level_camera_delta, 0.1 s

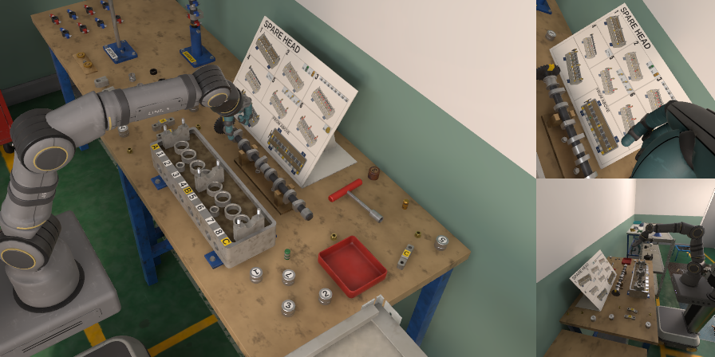R -52 830 967, 0 100 1, 54 -1 84, 30, tips 13 10 105, 13 69 105, 5 36 62. Base. Camera 1101, 1 72 70, 100 -2 0

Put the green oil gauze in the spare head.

R541530447499492500499t500500500i500500500m500500501 B500500500
